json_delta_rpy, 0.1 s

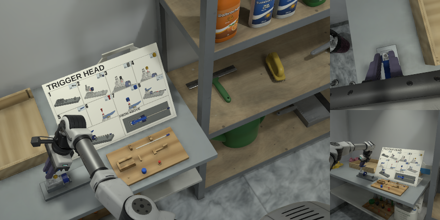R 682 601 115, -17 53 -83, 95 31 1, 18. Base. Camera -91 262 1422, 59 -4 -80, -12 -99 -4

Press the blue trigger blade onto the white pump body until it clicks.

{"arm": {"grip": 0.08}}
